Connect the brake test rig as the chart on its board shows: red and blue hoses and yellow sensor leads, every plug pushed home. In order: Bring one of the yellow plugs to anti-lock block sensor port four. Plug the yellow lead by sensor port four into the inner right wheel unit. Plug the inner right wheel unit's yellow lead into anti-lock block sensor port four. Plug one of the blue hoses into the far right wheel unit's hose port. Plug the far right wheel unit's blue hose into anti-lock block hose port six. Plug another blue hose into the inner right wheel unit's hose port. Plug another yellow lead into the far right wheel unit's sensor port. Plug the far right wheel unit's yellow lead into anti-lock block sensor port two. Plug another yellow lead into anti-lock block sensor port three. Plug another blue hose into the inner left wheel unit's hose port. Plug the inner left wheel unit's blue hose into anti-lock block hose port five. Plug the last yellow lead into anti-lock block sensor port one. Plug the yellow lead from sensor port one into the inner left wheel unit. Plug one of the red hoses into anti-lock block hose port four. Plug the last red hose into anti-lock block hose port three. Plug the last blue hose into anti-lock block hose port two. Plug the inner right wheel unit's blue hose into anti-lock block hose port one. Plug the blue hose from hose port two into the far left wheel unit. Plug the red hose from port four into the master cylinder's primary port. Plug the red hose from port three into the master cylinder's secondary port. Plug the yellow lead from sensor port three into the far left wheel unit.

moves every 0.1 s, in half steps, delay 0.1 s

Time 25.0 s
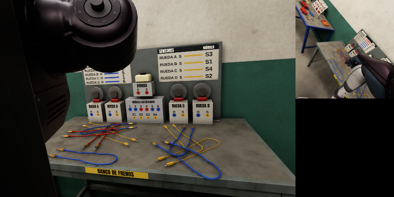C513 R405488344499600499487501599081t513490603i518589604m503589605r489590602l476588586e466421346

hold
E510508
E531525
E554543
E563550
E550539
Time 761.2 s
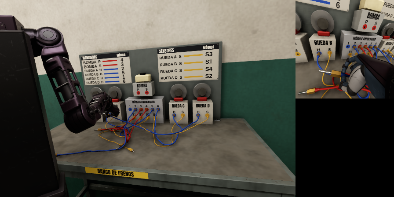C513 R440579490464585538574501567001t513527591i519543592m506538552r491536547l482536543e437545390

R487498512500514496500e487510516
R492498507
hold
R498500501500500500500
hold
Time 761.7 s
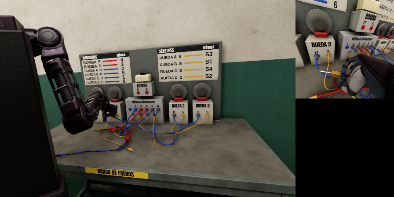C513 R438578493469586542580500559001t513528591i519543592m506538552r491536547l482536543e434547393

hold
hold
R501500502500506500500
R506500504499512498500e499502507
R509500505499518498500e503502512
R513498506498522496500e502504516
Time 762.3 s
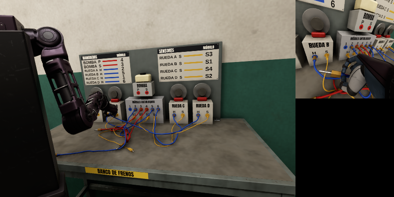C513 R439578493472586543584500555001t513528591i519543592m506538552r491536547l482536543e434548394

R514500507498526496500e499506520
R514500507500526496500e500506522
R512502508500526496500e500506522
R514502507498526496500e490508523
R516500508498526496500
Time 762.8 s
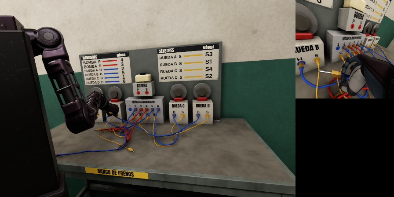C513 R444579495484586548593497536001t513528591i519543592m506538552r491536547l482536543e434549398

R516502508498526496500
R515502509500528496500
R515500509500528496500
R515500509498526496500e461512531
R514504507498526496500i498493495
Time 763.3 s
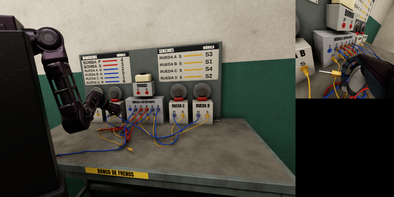C513 R449579497498587550599495513001t513528591i519543592m506538552r491536547l482536543e427552405

R514504507499526498500
R515502509499526498500
R515502511499526498500e465506540
R517502510499528498500e453506543
R515504509498528501500e450502546
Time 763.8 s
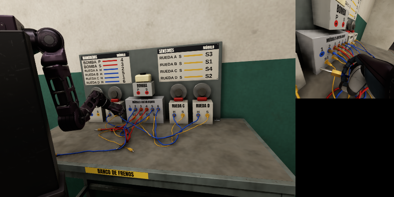C513 R453580499509587548600494493001t513528591i518544592m506538552r491536547l482536543e418554414

R515504509498526501500e462500545
R515506509498526501500e467496546
R515506511499526498500e474494547
R515506511499526498500t503510496i500492495e477492550
R515504511498526501500t503509496e478490552
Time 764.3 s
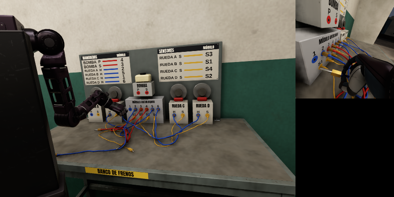C513 R457581502519588544595494470001t513527591i518544592m506538552r491536547l482536543e408554425

R515504511498528501500e477488555
R515506511500526500500e481486553
R513506510500522500500e486486545
R509504507500516500500e492488533
Re495494519
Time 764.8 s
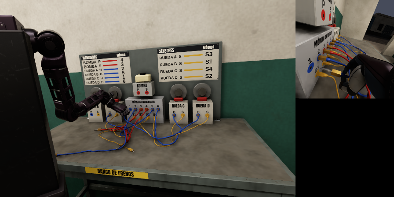C513 R461583505528588537586494449001t513527591i516543592m506538552r491536547l482536543e403551438

R500498500499504498500
hold
hold
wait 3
R500498496
hold
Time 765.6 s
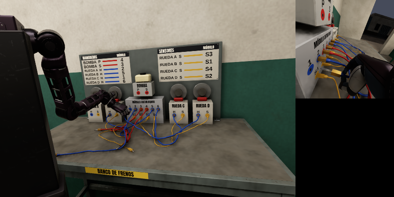C513 R462583505530588536584493446001t513527591i516543592m506538552r491536547l482536543e403550440

hold
hold
R497498499500498500500
R498498501498496501500e494498502
R502498504497494499500e495498504
R500498506497492499500
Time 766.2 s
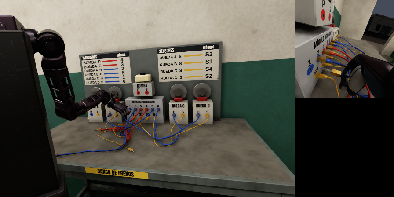C513 R462583505529589536585493448001t513527591i516543592m506538552r491536547l482536543e402550440

R500496506497492497500
R500496506497492497500e497498503
R500496506497490497500e497498503
R499498507497490499500
R498496505497492499500
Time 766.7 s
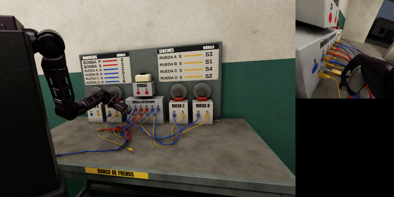C513 R463583507528589536589490455001t513527591i516543592m506538552r491536547l482536543e402550441

R502496504
hold
hold
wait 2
R498500501
Re491496506
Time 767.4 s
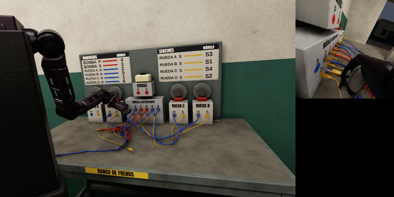C513 R463582508527589535590489458001t513527591i516543592m506538552r491536547l482536543e402550441

R497500503
hold
hold
R499500498
hold
hold
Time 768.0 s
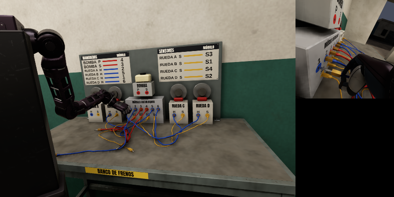C513 R463583509528589536590489458001t513527591i516544592m506538552r491536547l482536543e401549442

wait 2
R498500501
hold
R499500503
hold
R499498503
hold
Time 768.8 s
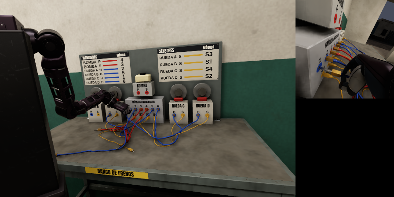C513 R463583509527589535590489458001t513527591i516544592m506538552r491536547l482536543e402549442

R499498503e492498507
Re490496508
R497498503
hold
R498500501
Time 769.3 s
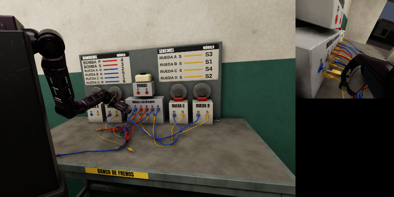C513 R463583510527589535590489458001t513528591i516544592m506538552r491536547l482536543e400548444

R498500501
R499500503
hold
hold
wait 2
R498498501
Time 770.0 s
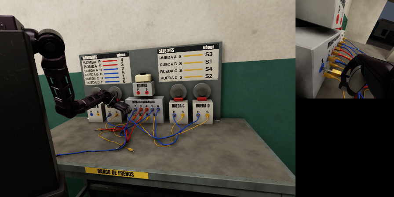C513 R463583511527589536590489458001t513528591i516544592m506538552r491536547l482536543e401548444

R500498500
R501496502
hold
R499498503
R499498503
hold
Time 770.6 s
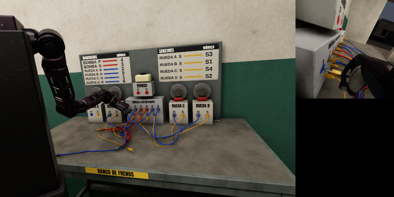C513 R464583511527589535590489458001t513528591i516544592m506538552r491536547l482536543e401548445

R500498500
hold
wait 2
R498498501500498500500
R497498503500494500500
R497498503500490500500
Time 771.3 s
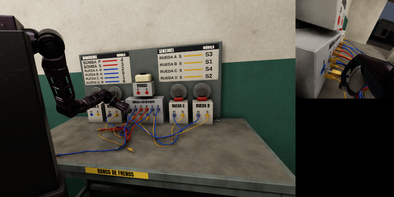C513 R464582512527589536590489458001t513528591i516544592m506538552r491536547l482536543e401548445

R500496504502490499500
R500496504502490499500t503510495i502491494
R498500501500500500500t503512494i502490493
R498500501500502500500t503513493i502489492
hold
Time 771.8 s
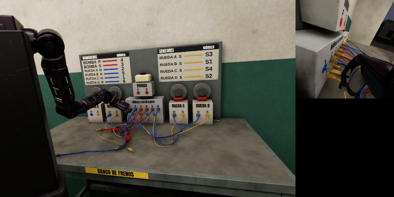C513 R464582512525589538593489464001t513528591i516543592m506538552r491536547l482536543e402548444

hold
hold
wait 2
R500500500500498500500t503511494i501491494m500499501r500500501l500499500
Rt502506497i500498497m500498505r500498502l500500502
Rt502500499i499507500m499500506r500497505l501497504
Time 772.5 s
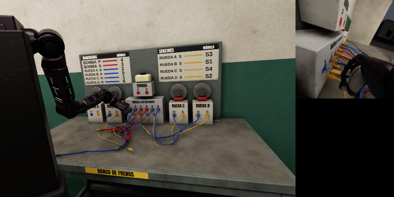C513 R464582512525589538593490464001t513528591i517543592m506538552r491536547l482535543e401548443

Rt502498500i499510500m499499508r500498507l501498504
Rt502497500i498510501m500500506l500499503
Ri499506500r500501503l500500501
Rt500499500i499501500m500500502r500500502l500500501
Rl500500501
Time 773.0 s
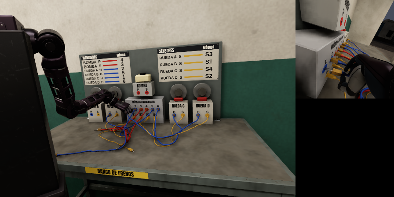C513 R464582512525589538593490464007t515526590i515554592m505537562r491534554l482533547e402548443

R497500499500498500500r500500501
R498500501500494500500l500500501
R500502500502492499500l501500501
R500502500502492499500
R500502500502492499500l500500501
R498500501502492499500l500500501
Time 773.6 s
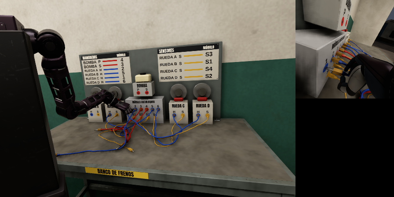C513 R464583513523589539594490468007t515525590i515554592m505536562r491534555l482533549e402549442

R498500501503492501500
R498502501501492502500
R500502500500494500500
Ri500499500
hold
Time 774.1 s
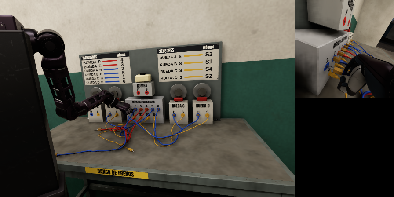C513 R464583513520589542596490474007t515525590i515554592m505536562r491534555l482533550e403550440

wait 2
Ri500498500
R497496499t500504500i501495500
hold
Ri501495500
Rt500503500i500495500
R499498498t500500499i500498499
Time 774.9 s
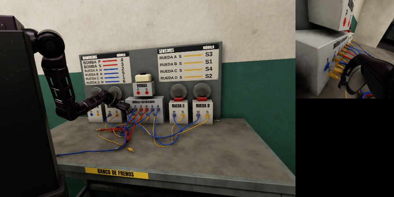C513 R464583513520589542596490474002t515528591i516549592m505536562r491534555l482533550e403550440

Rt501505497i501494496m500500498r500500498l500500498
Rt501510493i502490492m500500497
Rt501512494i502489493r500500497l501500498
Rt502513494i502488494m500500497l501501498
R497498499t502512495m500500497r500500498
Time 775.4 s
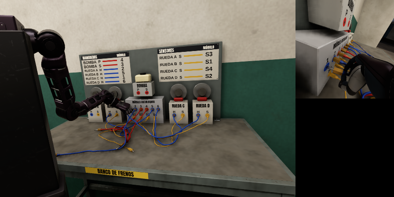C513 R464583513520589542596490474000t515530589i517547590m505537560r491534554l482533548e403550440

Rr500500498l500500498
Rt502512494i503488493m500500497r500500498l500500498
hold
Rt502513494i503487492m500500498r500500498l500500498
Rm500500498r500501498
hold
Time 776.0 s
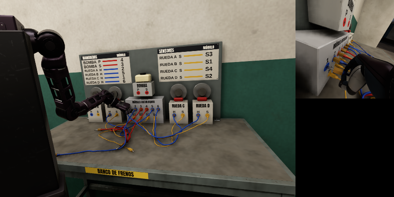C513 R464583513520589542596490474000t514530590i516546592m505537555r492534549l482534544e403550440

Rt502514493i503486491m500501498r500501498l500501499
hold
Rt502514492r500501499l500501499
Rr500501499
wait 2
R497498499
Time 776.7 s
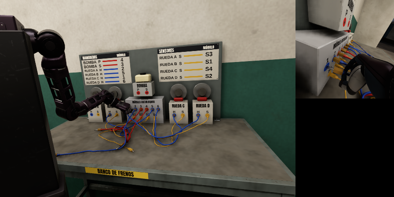C513 R464583513520589542596490474000t514531589i516546592m505538553r492536547l482535543e403550440

R496496502
R494496502
hold
R494496502
hold
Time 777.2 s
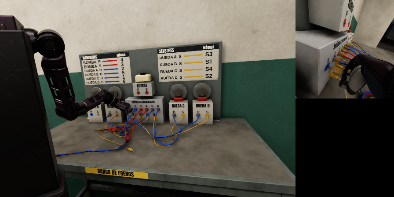C513 R464582513520589542596490474000t514531589i516547592m505538553r492536547l482535543e403550440

hold
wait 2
R499500507
R499502509
R499500509
hold
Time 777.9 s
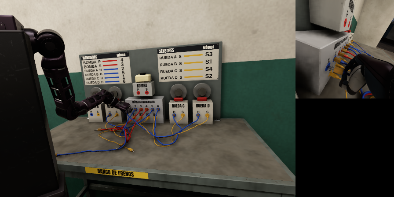C513 R464583514520589542596490474000t514531589i516547592m505538553r492536547l482535543e403550441

hold
hold
hold
R498500512
R498500516
hold
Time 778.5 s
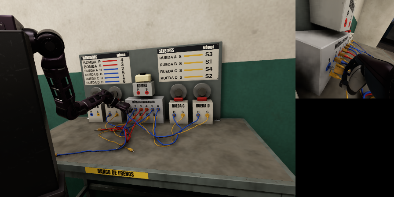C513 R464583514520589542596490474000t513532588i515547592m505538553r492536547l482535543e403549441

hold
hold
hold
hold
R500498511
R500498515
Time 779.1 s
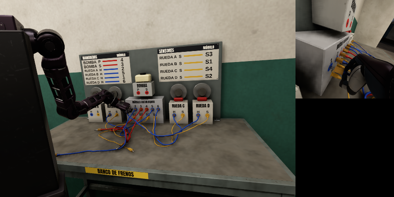C513 R464583515520589542596490474000t514532588i515547592m505538553r492536547l482535543e403549442

hold
hold
hold
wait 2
R500500515
R499500520
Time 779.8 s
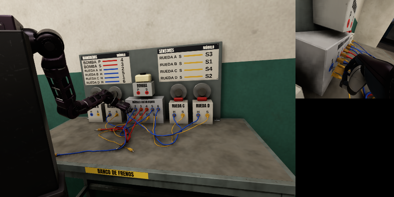C513 R464583516520589542596490474000t513532588i515547592m505538553r492536547l482535543e403549443

hold
Rt504511496r500501500
hold
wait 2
R501498519
R500498522
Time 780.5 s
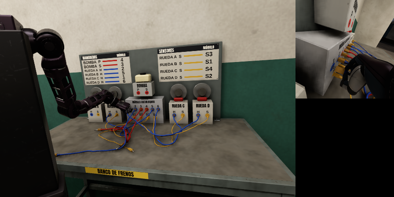C513 R464583517520589542596490474000t513533587i515547592m505538553r492536547l482535543e404548444

R500498522
hold
hold
hold
hold
R498496512
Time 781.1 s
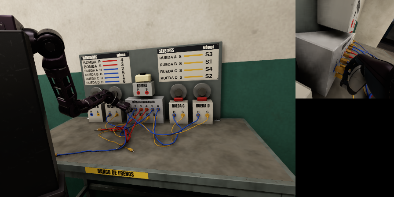C513 R464583519520589542596490474000t513533587i515547592m505538553r492536547l482535543e404548446

R500496515
hold
hold
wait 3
R500496515
R499498518
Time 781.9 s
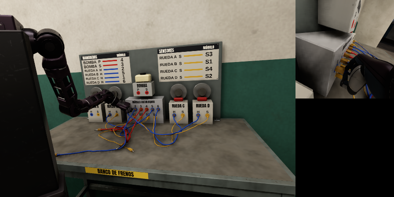C513 R464583519520589541596490474000t513533587i515547592m505538553r492536547l482535543e404548446

hold
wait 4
R498496512
R499496507
R497498503
R496496500
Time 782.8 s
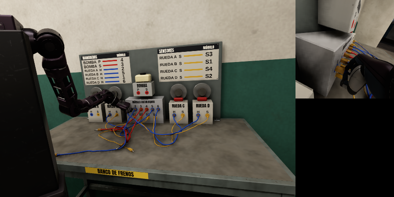C513 R464583519520589542596490474000t513533587i515547592m505538553r492536547l482535543e404548446

R497496497
R496496495
R496496495t503511495i504484489
R496496495
R498496494
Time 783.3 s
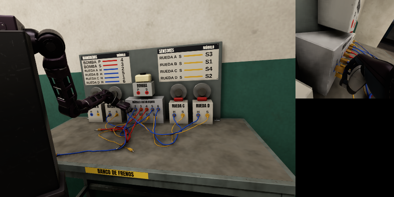C513 R464583519520589542596490474000t514534587i515547593m505538553r492536547l482535543e404548445

hold
hold
hold
hold
Rt501511494i503486489
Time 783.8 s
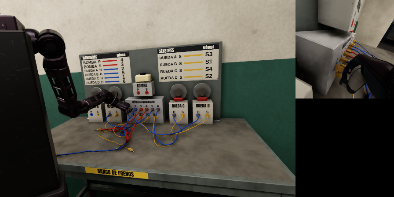C513 R463584518520589541596490475000t515535588i516543592m505538553r492536547l482535543e404548445

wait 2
Rt502512493i503486489
R498498496500500500500
hold
R497496497t503514492i503486490
hold
R498498496
Rt503514491i503486489
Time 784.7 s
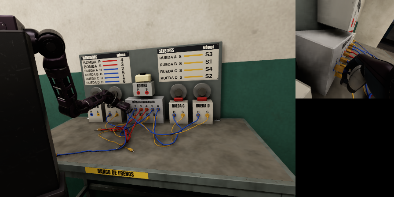C513 R464584518520589541596490474000t514536590i516541592m505537552r492536547l482535543e404548445

Ri503486488
Rt503514490
R499498498
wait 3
Ri503486488
R497494497t502509494i502491492m500500502r500499501l500500501
R497490497502500499500t501498498i500503497m500499505r500498505l501499504
R497488499t501489501i499512500m500499509r500499505l500499504
Rt500487502i498513500m500500506r500499507l501498506
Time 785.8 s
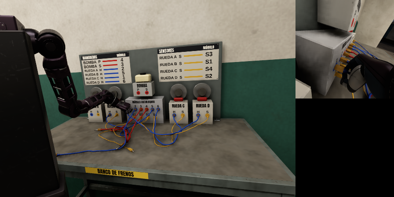C513 R464584518520589541596490474000t514535590i516543591m505536554r492535549l482534545e404548445

Rt500489502i498511499m500500505r500499506
Rt500495500i499506499m500501505
Rt500499499i500502500m500500502l500500501
Ri500499500m500500502
hold
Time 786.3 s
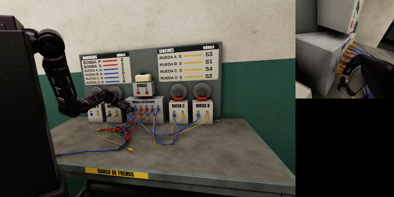C513 R464583518520589542596490474010t514524591i514557591m505536562r492534556l482533550e404548445

Rr500500499
R497500499
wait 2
R495486489t500498500i500501500m500501500
R490474476502498499500
R484468461502492499500e502518452
R480470450501484497500i500501500e524526426
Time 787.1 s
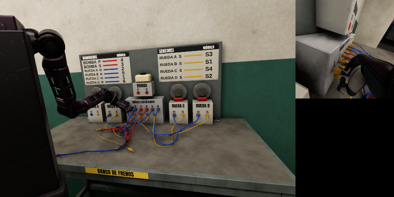C513 R463580517520588542596490475011t514523590i514556591m505537562r492534555l482533550e402549443

R479472442502476495500e542526405
R475478439502470495500e551522391
R473482433503468497500e553514386
R472484431503468497500e555504385
R469488428502468495500e562492382
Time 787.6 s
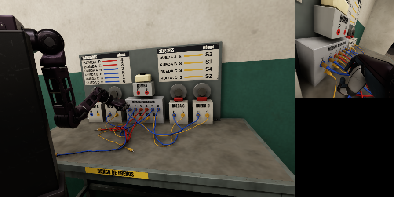C513 R458574502514587547599487495012t514522590i514557591m505537562r492534555l482533550e411554419

R465492430502468495500e559480383
R469496439503474497500e543476405
R475500454502480499500e517482430
R484502476500488500500e501490461
R493500492
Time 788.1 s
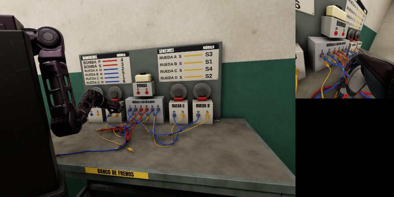C513 R450572487505586551597483518012t514522590i514557591m505537562r492534555l482533550e422551394

hold
hold
hold
hold
R496500502
hold
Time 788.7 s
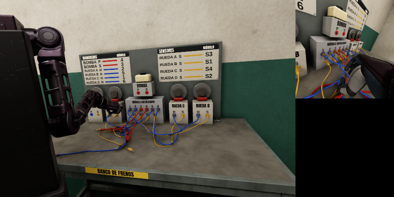C513 R450572486504586551597483520012t514522590i514557591m505537562r492534555l482533550e422550392

hold
hold
B499501504
B498505517
B495509535
